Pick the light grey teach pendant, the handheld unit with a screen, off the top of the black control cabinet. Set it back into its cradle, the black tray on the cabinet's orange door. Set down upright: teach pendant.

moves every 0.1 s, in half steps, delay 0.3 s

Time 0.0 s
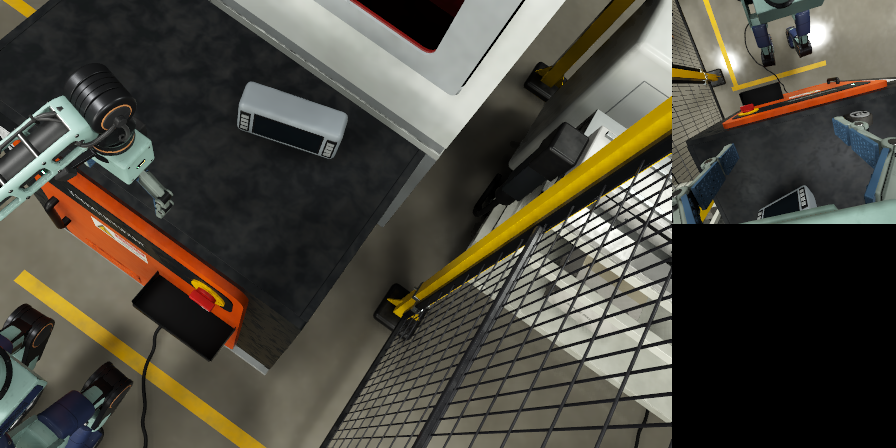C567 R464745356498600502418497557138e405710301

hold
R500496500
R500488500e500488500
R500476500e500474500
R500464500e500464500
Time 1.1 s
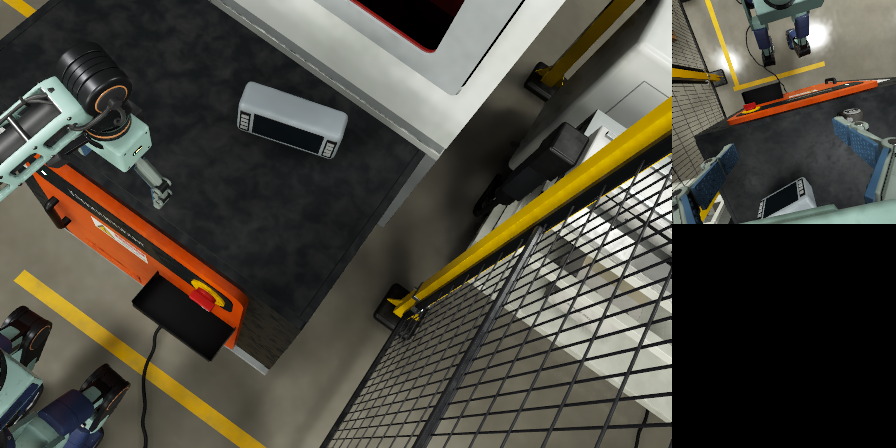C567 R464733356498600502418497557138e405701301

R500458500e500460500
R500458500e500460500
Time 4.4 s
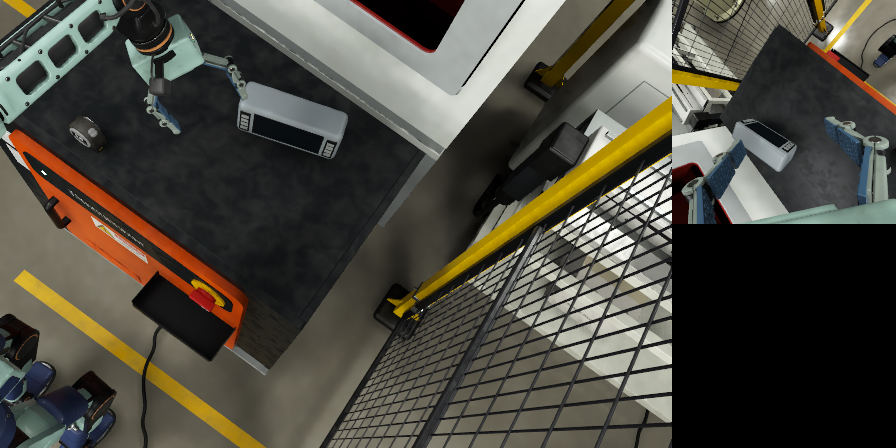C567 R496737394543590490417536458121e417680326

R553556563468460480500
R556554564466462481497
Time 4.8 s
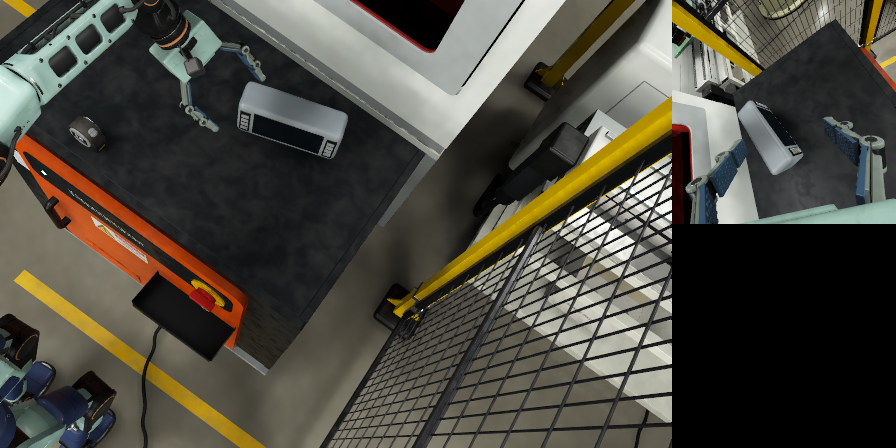C567 R507750408558580487439532427117e422692339

R544548552467472483500
R534538541475478486500
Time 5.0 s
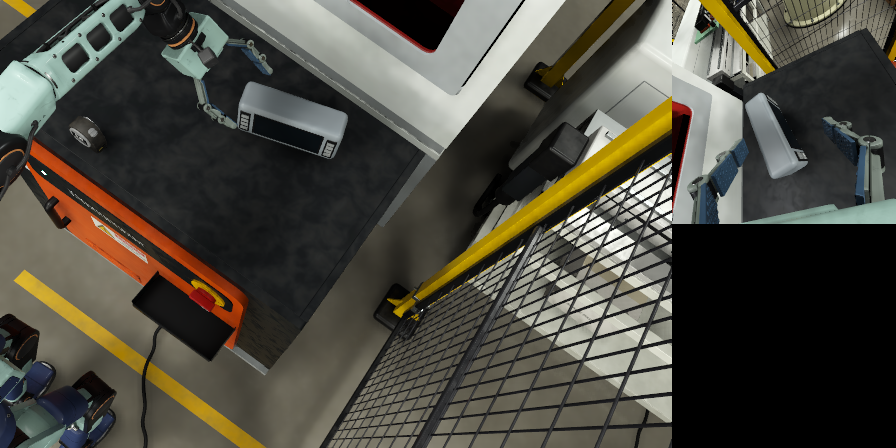C567 R513756415565574486453525416114e424701347

R525522528484486490500
R514508515493492495500
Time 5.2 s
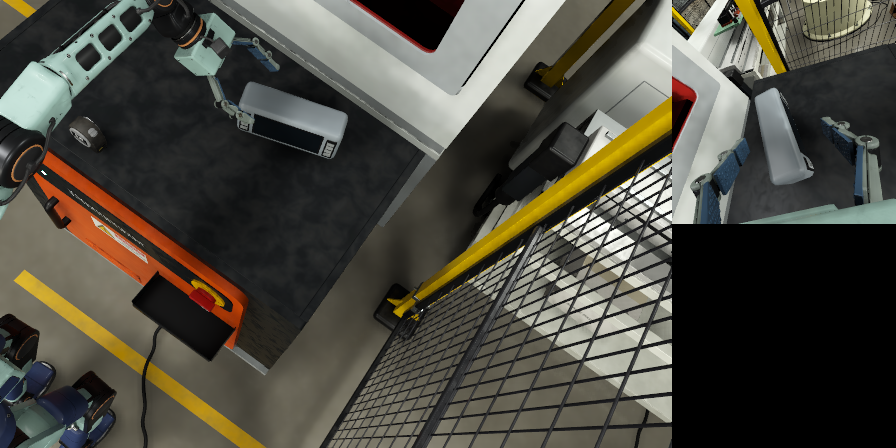C567 R519762421571568484465515408112e426711353

hold
hold
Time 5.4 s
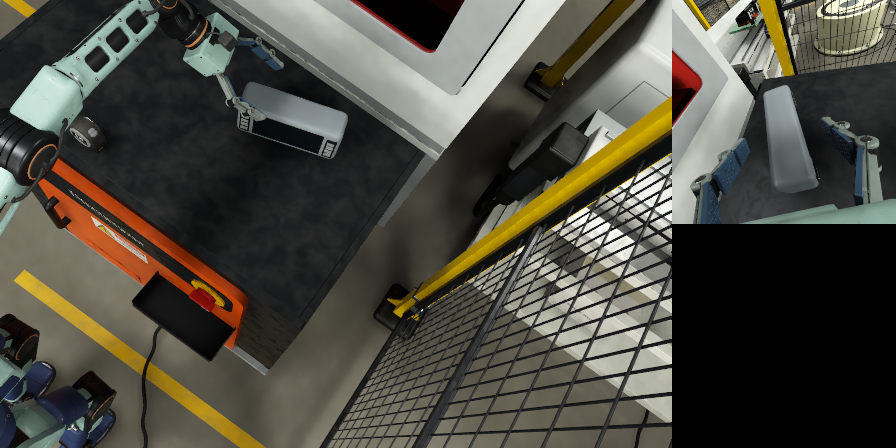C567 R522767426576563483473507404112e428721358

R500498500500500500500
hold
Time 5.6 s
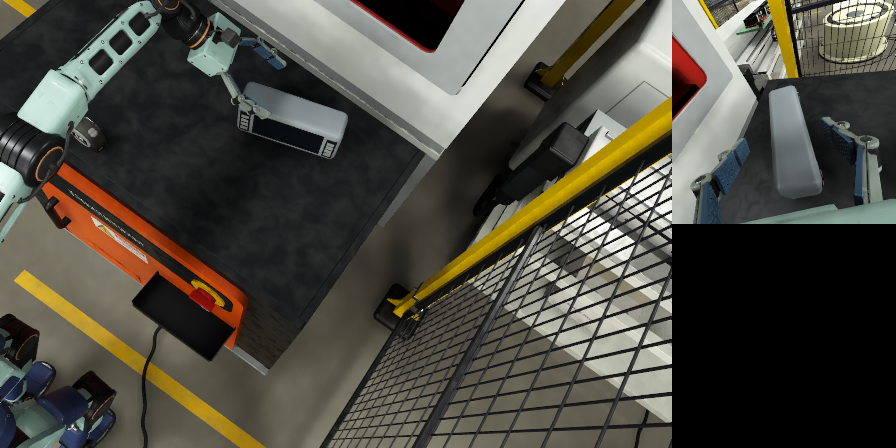C567 R524768428578561484476504403112e428726360

hold
R510512497
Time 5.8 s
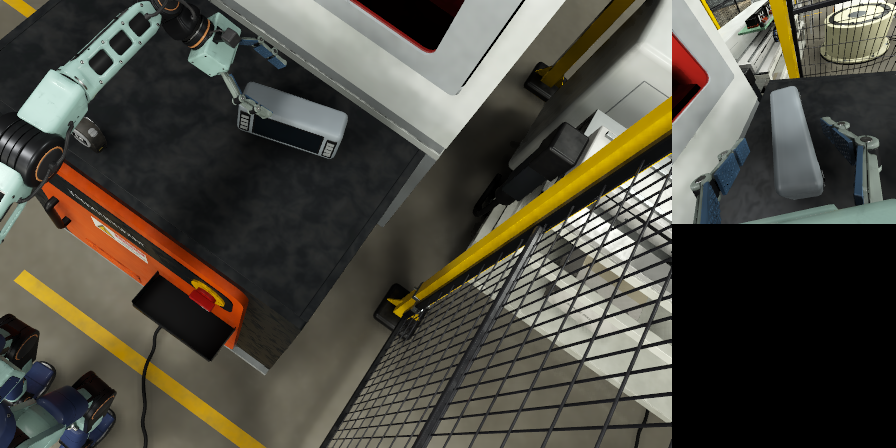C567 R524768428578561484477504403112e428725360

R520526495
R530544492
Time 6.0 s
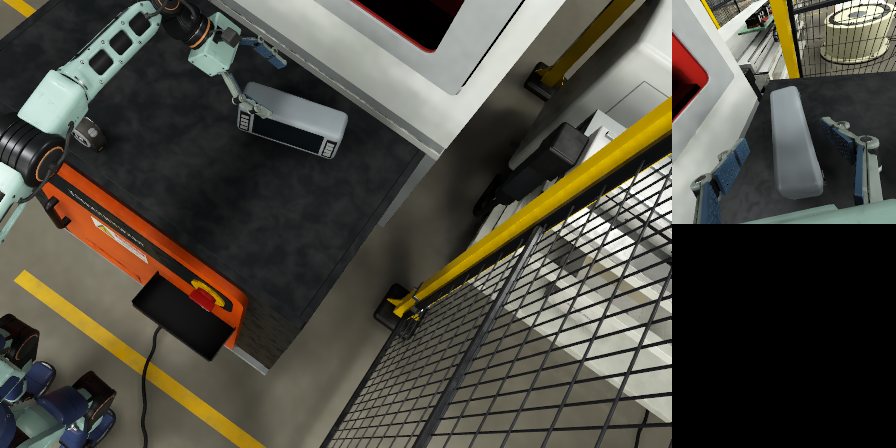C567 R524768428578561484477504403112e428726360

R531552491
R529554490
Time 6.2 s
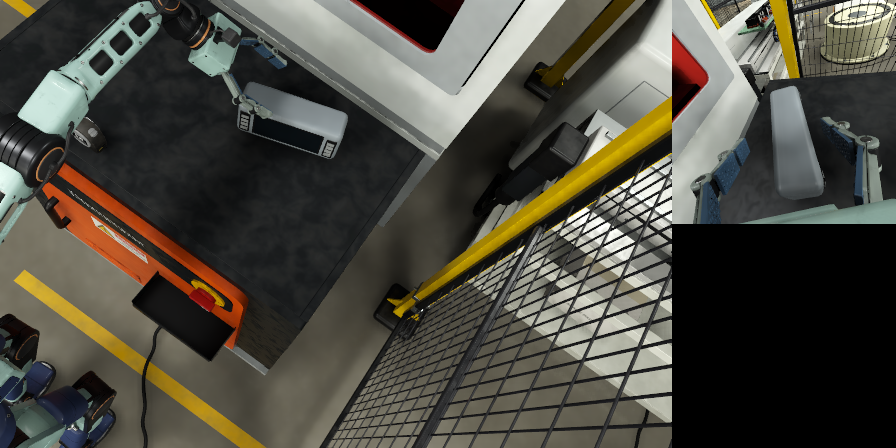C567 R525768428578561484477504403112e429727360

R523546493
R516536496
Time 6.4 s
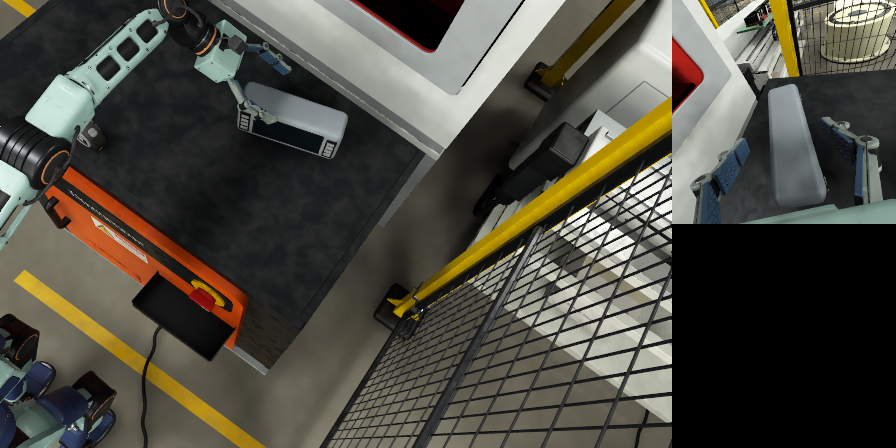C567 R528773427578561484477504403112e430729360

R511526499
R506514499
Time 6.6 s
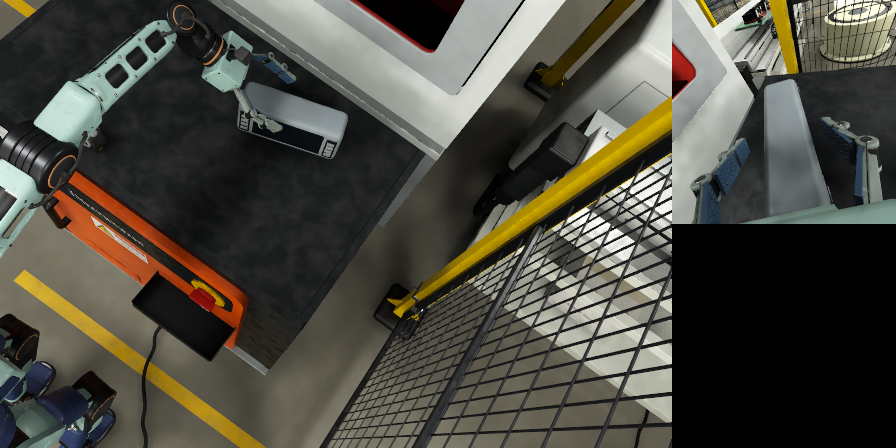C567 R531779426578561484477504403112e432732360

hold
hold
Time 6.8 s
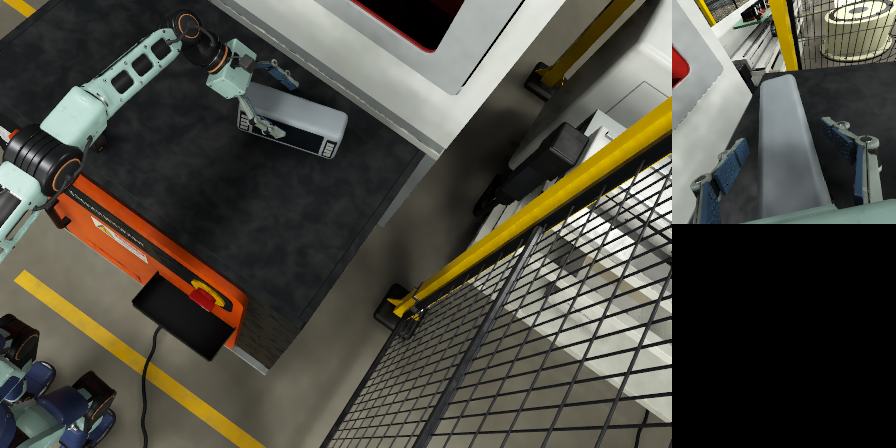C567 R533783425578561484477504403112e433735360

R500500500500500500460
R500500500500500500460
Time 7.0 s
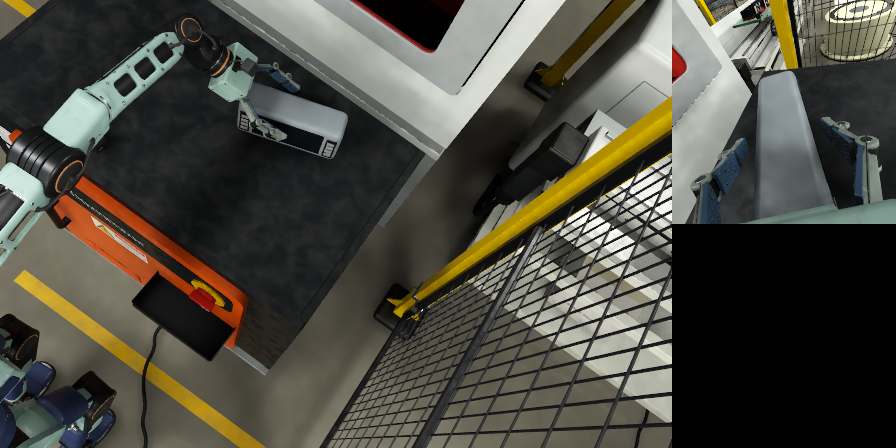C567 R534785425578561484477504403112e434736360

R500500500500500500460
R500500500500500500460
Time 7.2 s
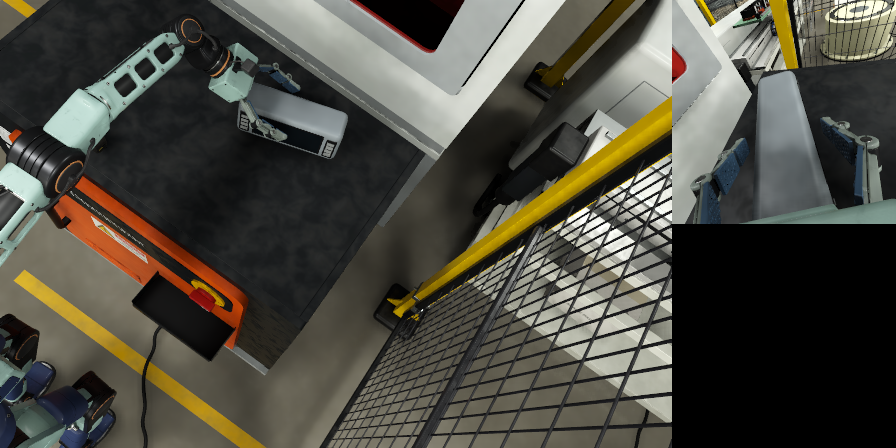C567 R534785425578561484477504403112e434736360

R500500500500500500468
hold
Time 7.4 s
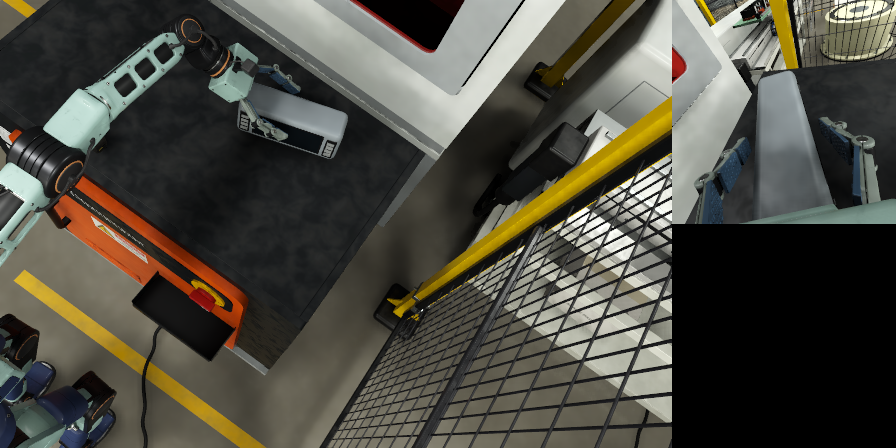C567 R534785425578561484477504403102e434736360

hold
hold
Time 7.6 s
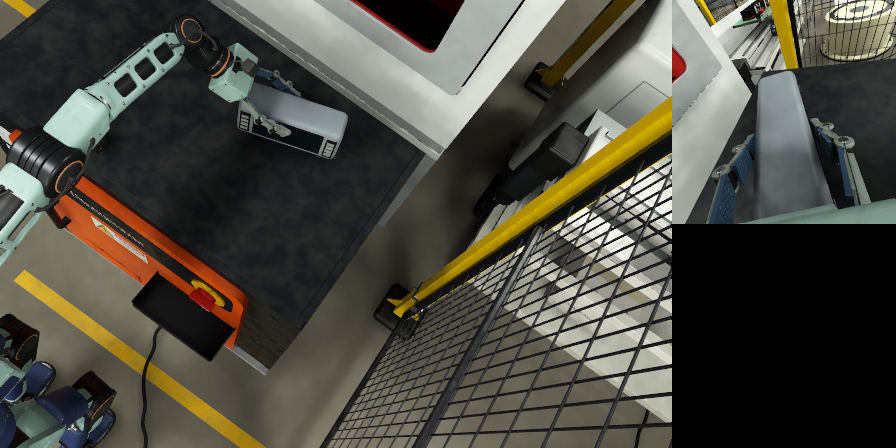C567 R534785425578561484477504403077e434736360

hold
hold
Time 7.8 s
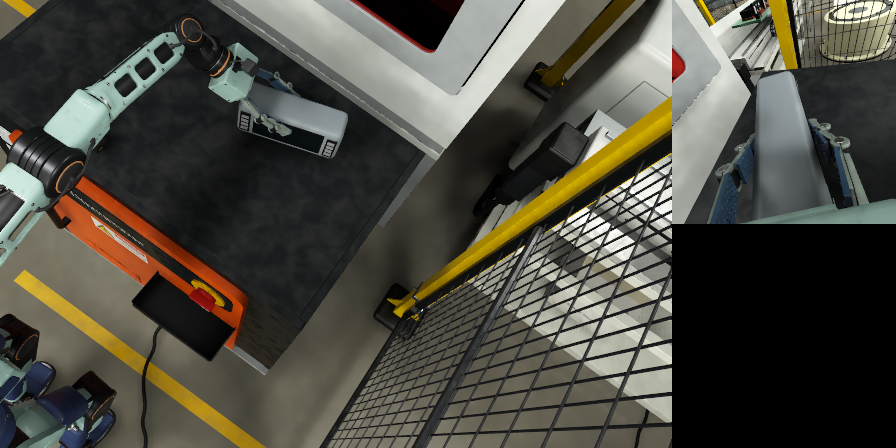C567 R534785425578561483476503403076e434737360

R502488504
R501474502
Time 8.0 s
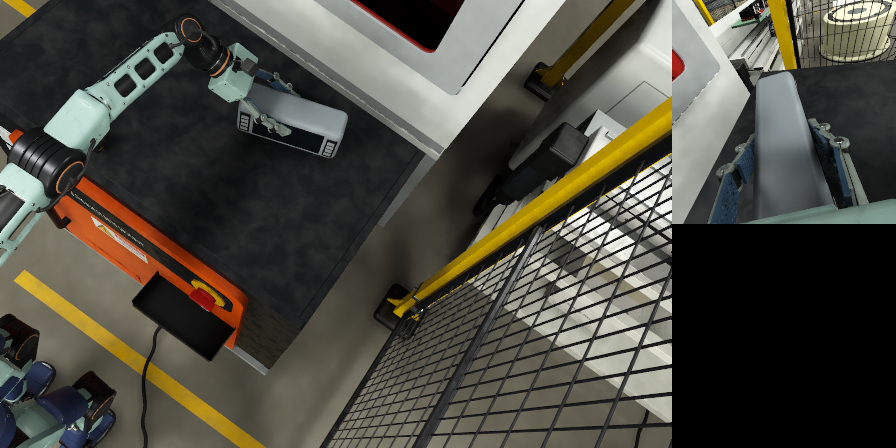C567 R534785425578560483476503403075e434737360

R496450497
R490428485
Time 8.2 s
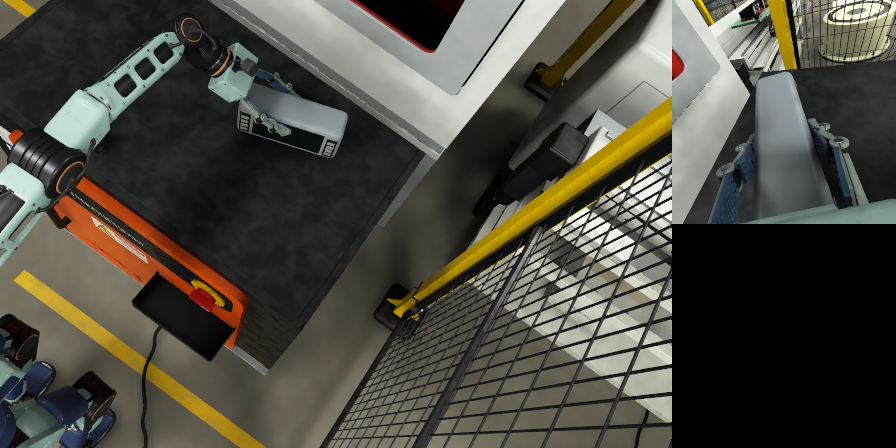C567 R534785425578560482476503403075e434737360

R479424470
R473442464
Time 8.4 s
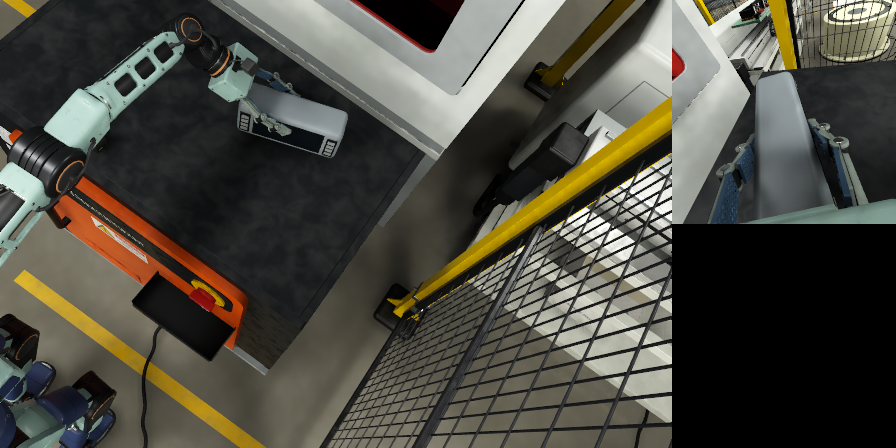C567 R534785425577561483476503403075e433736360

R476462465
R482478473
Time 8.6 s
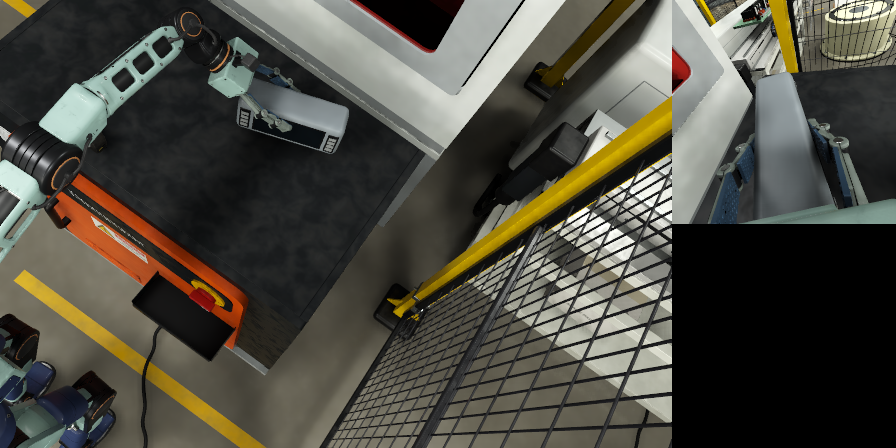C567 R533778424577561484477504403074e433728358

R490488485
hold
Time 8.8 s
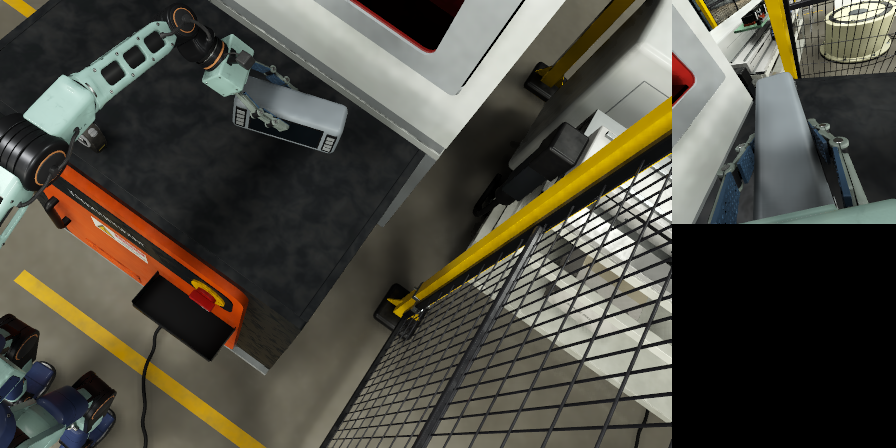C567 R530772420578561484477504403074e430717355

hold
hold
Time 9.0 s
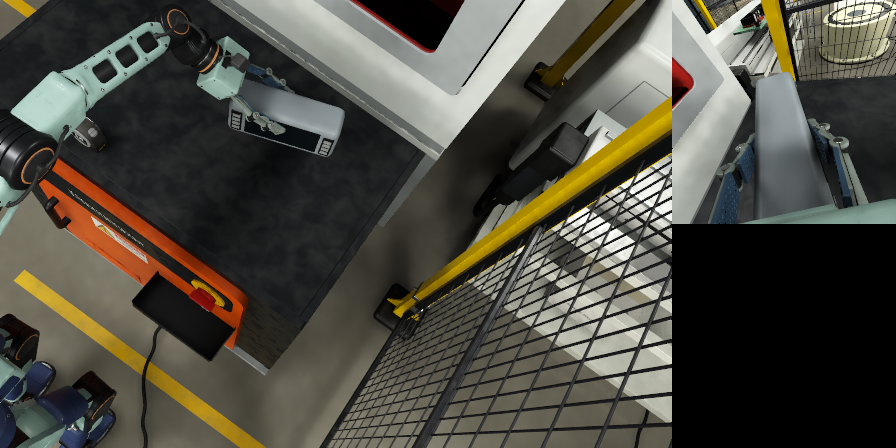C567 R529771417578561484477504403074e428712353

hold
hold
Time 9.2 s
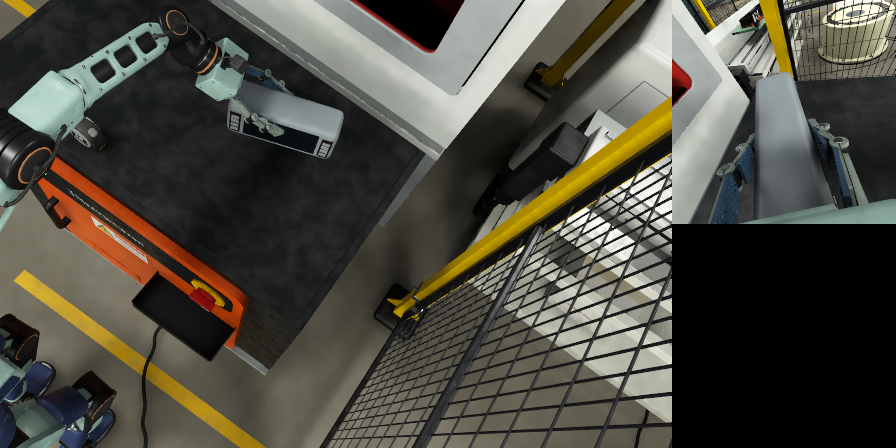C567 R528770416577561484477504403074e428711352

R496490500500500496500
R495488498
hold
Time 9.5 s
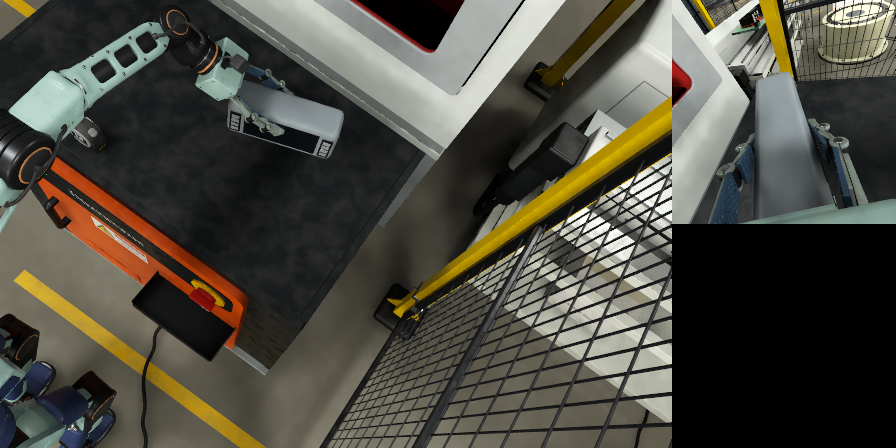C567 R528770416577561484477504403074e428711352

hold
hold
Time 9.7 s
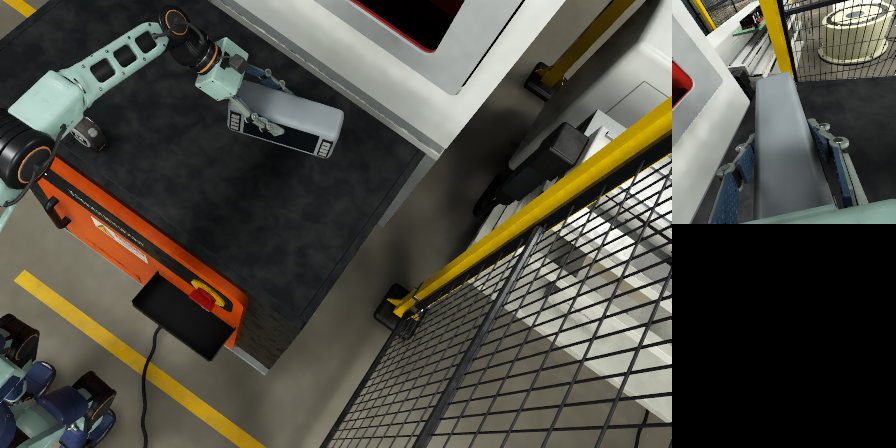C567 R528770416578560484477504403074e428711352

hold
R490492485
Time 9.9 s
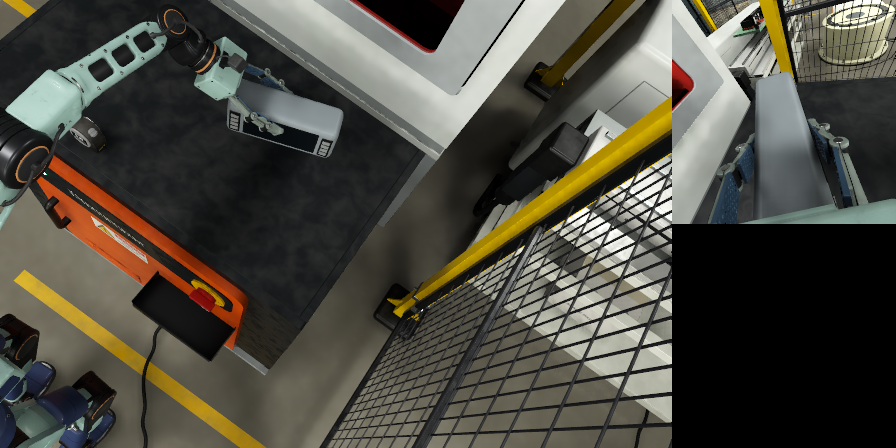C567 R528770416578560484477504403074e427710352

R480490468
R466490445
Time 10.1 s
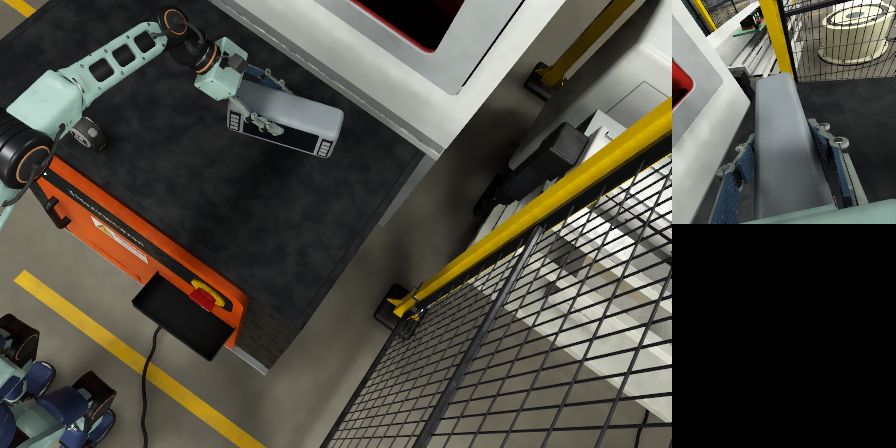C567 R528770416578560484477504403074e427710352

R454492429500502500500
R448494417500506500500
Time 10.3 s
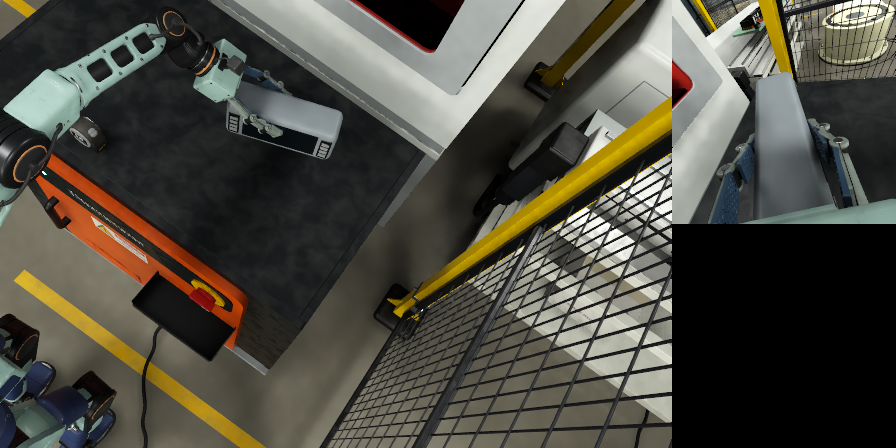C567 R527770414578560484477504403074e427709352

R444492409500510500500e468436449
R442490406500512500500e468442449
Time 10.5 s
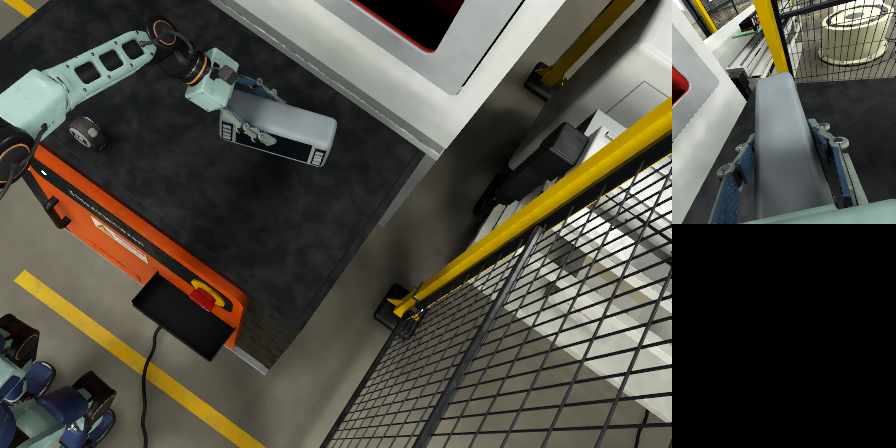C567 R523770408579560485477505403074e424702348

R442492406500512500500
R441494409499512498500
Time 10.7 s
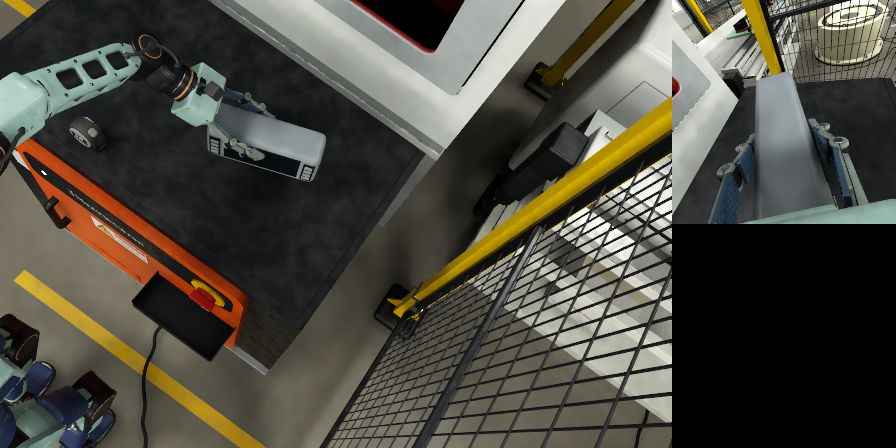C567 R518770398578560484476505403074e419693343

R442496406499512498500
R443494408500514500500
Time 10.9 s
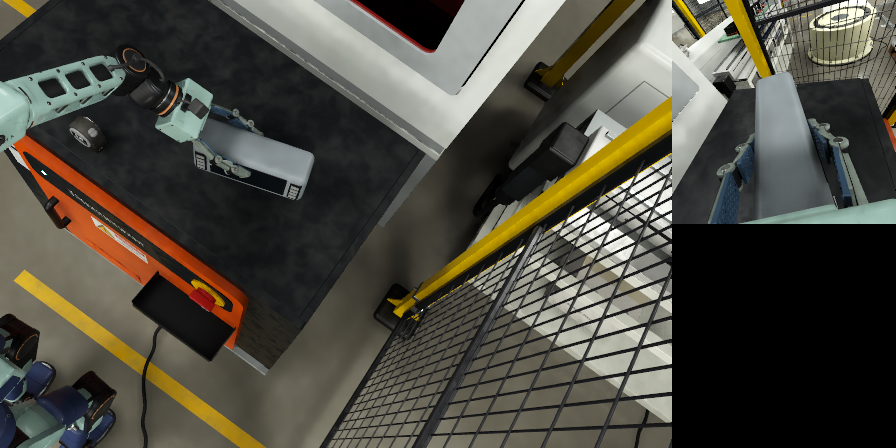C567 R512770388577561481472506404074e416687337

R443492408500514500500
R442494410499514498500
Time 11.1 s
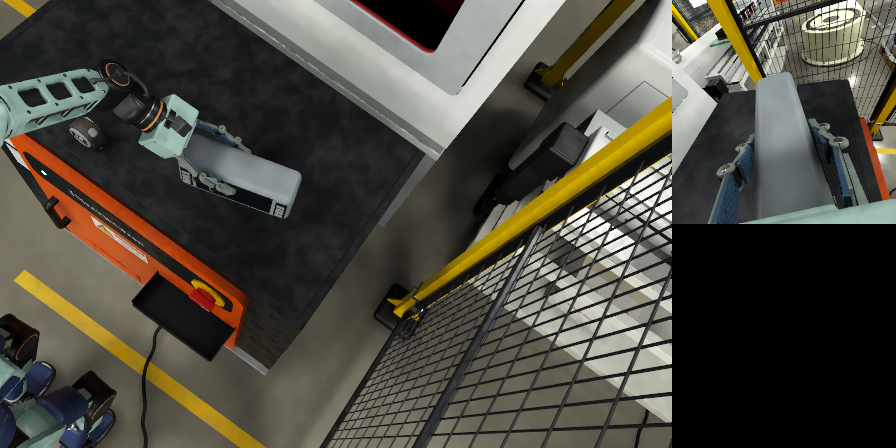C567 R505770378577560478468506405074e411681331

R441494413499514498500
R442496410499516498500
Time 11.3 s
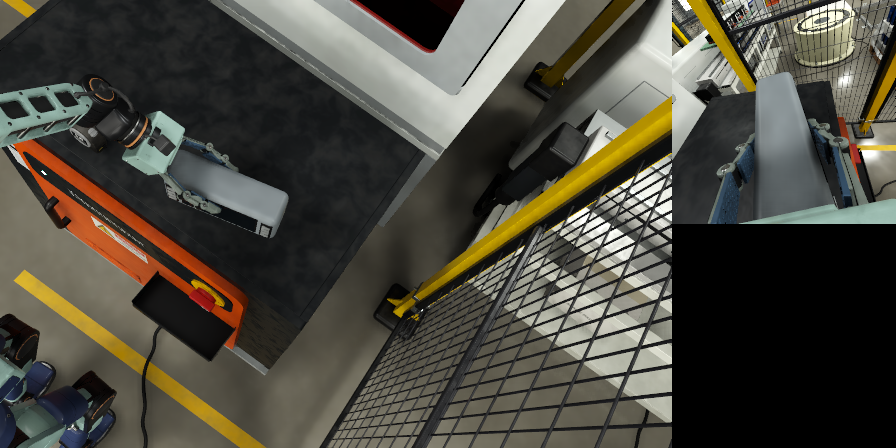C567 R499770368575561475464507407074e407677326

R442500406499516498500
R442510406501514497500
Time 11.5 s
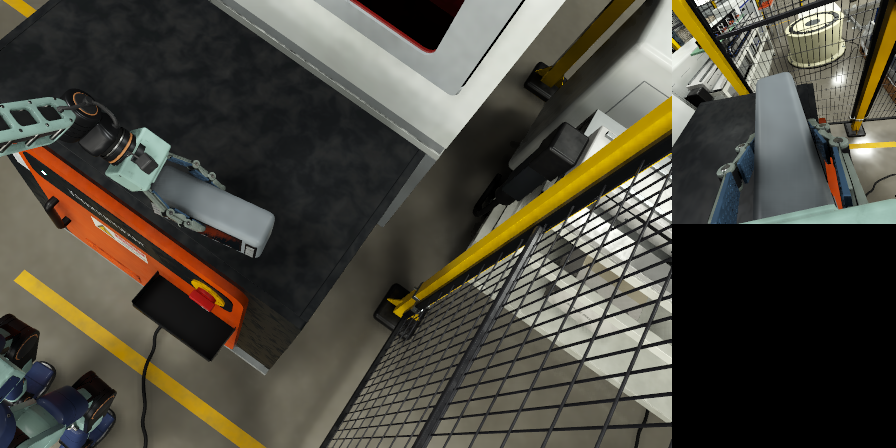C567 R493770358575561472460507409074e404673320

R445520411501512497500
R449536416499512498500
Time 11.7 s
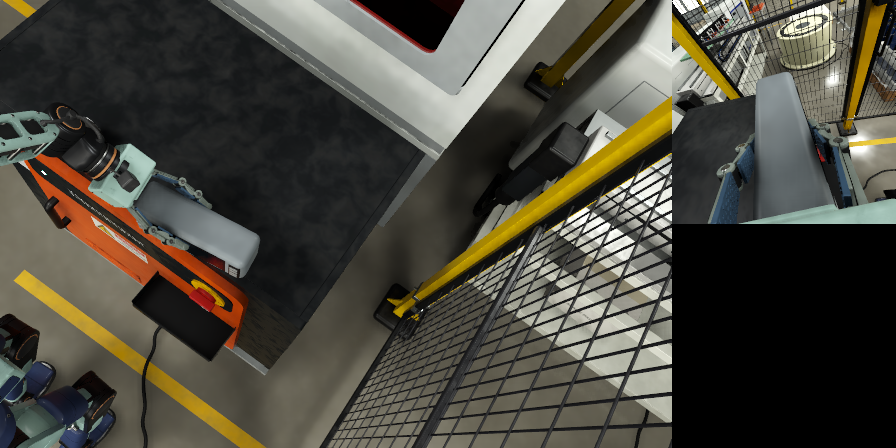C567 R487770348573561468455508411074e401671314

R456552421499512498500
R463568434499512498500
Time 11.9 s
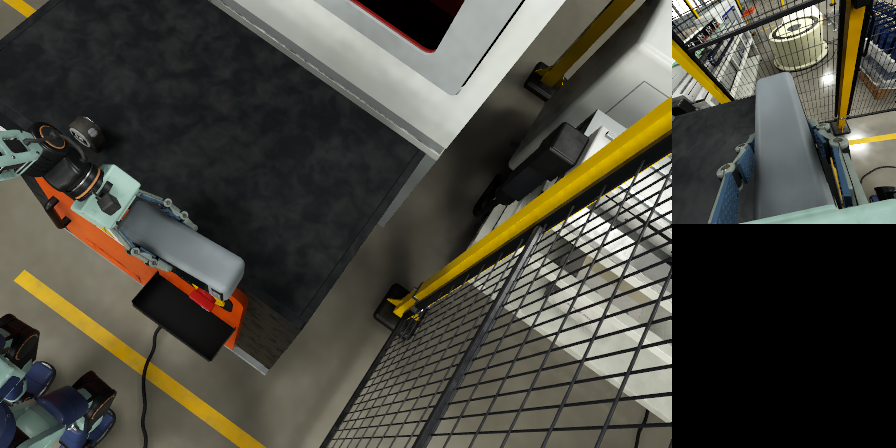C567 R481772338572561466452509413074e398668308

R470580448499510498500
R480588468499506498500
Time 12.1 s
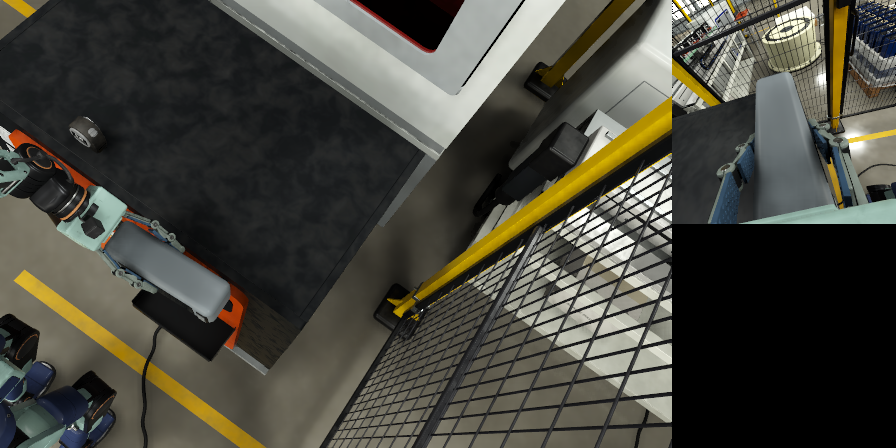C567 R476777329571560464448510415074e397667305

R488596484
R496598496500502500500
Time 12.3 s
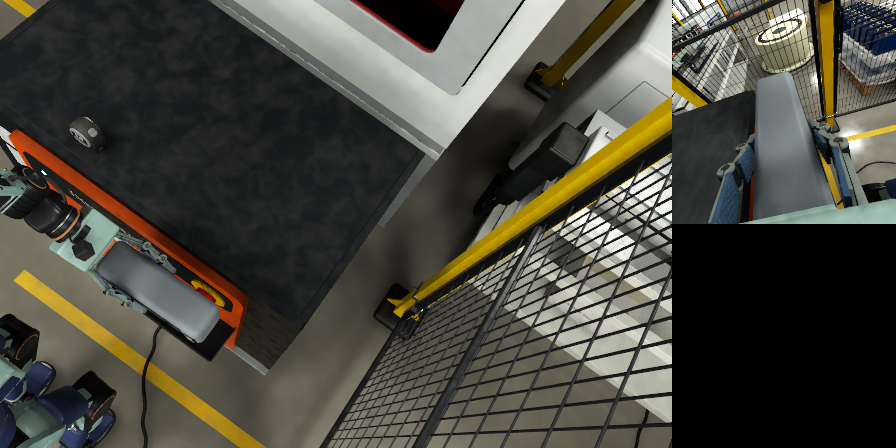C567 R473786322570560461445511417074e398668308

R499600503502502499500
R503598505
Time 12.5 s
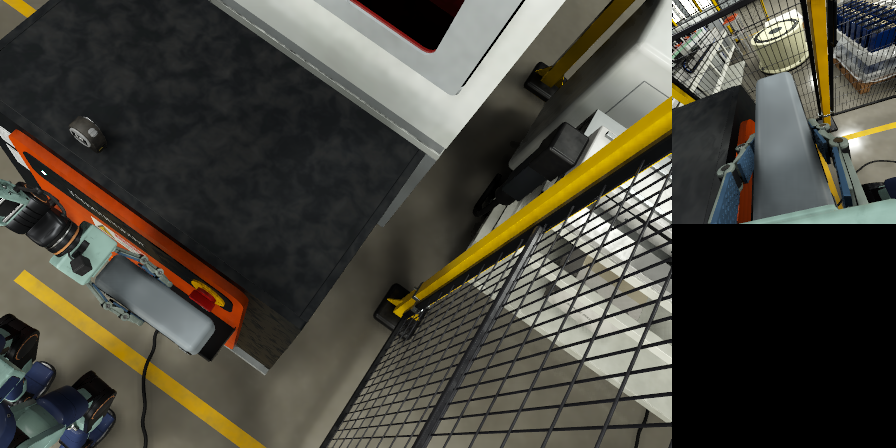C567 R471796319570560460444511418074e401672318

R501600506502500499500
R501598506
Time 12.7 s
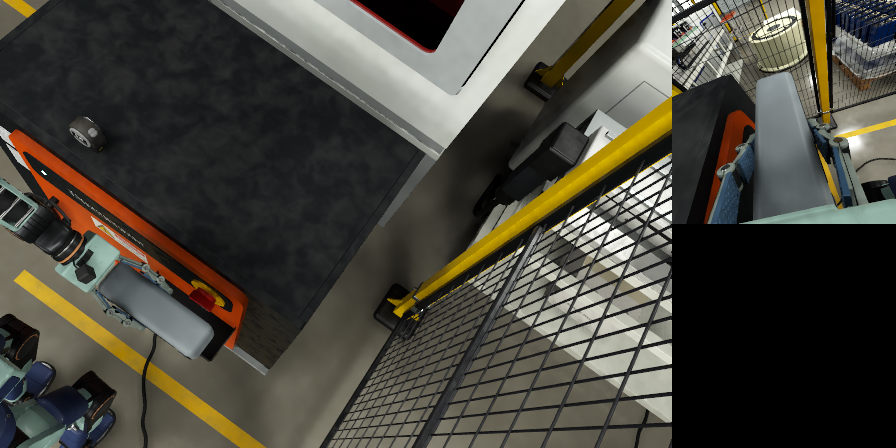C567 R471808319570560460443511418074e406679330

R504598507501500497500
R509594513
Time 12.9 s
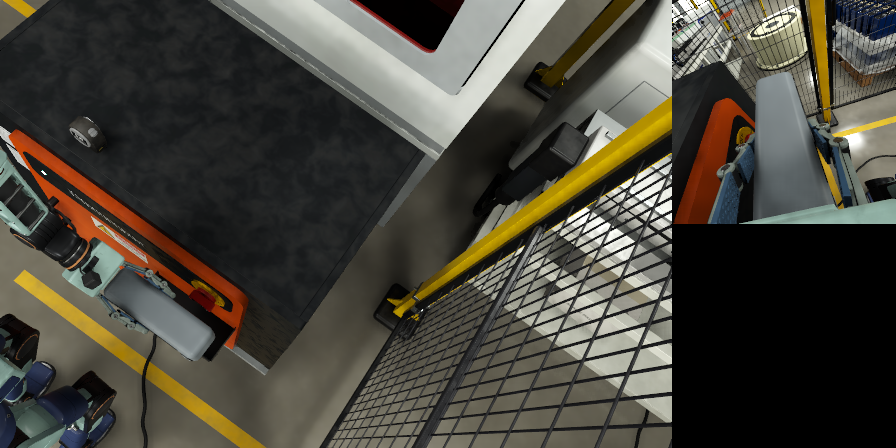C567 R472820320570560460443512418074e410689342

R515590522502500499500
R518576527
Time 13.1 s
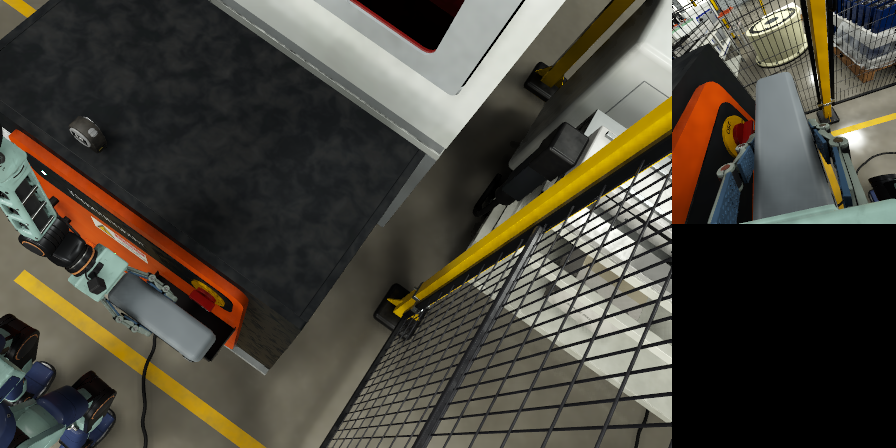C567 R472831320570560461443513419074e413700352

R517562530
R514542529
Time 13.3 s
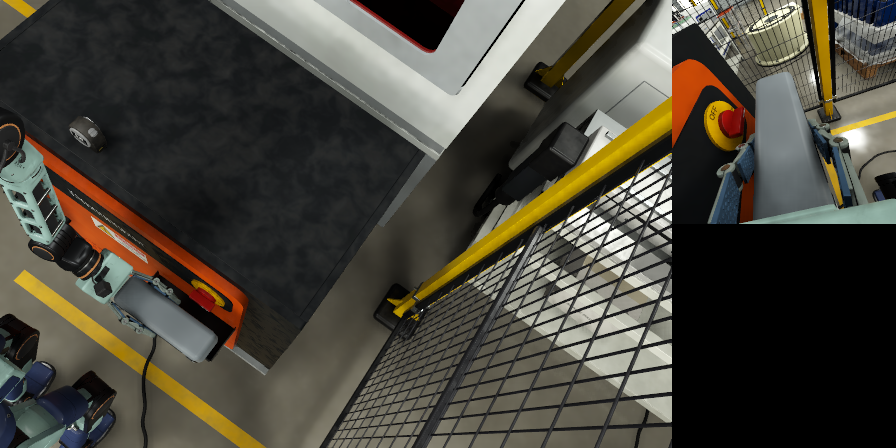C567 R474842322570559461443513419074e416712359

R511526522
R505510511
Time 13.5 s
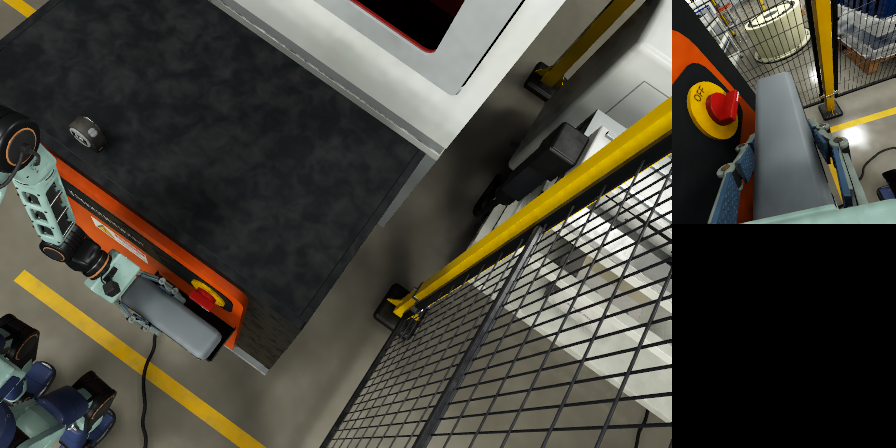C567 R476851325570560461443514419074e418722363

hold
R498494501
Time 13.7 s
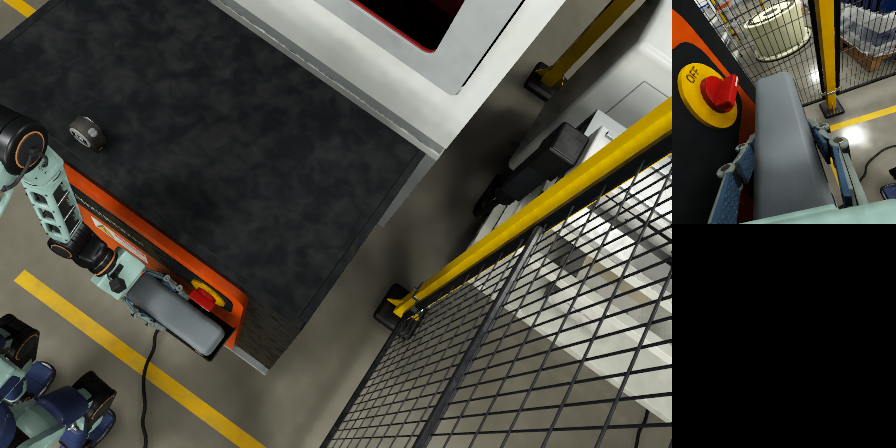C567 R477856328570560461443513419074e420727364

hold
hold
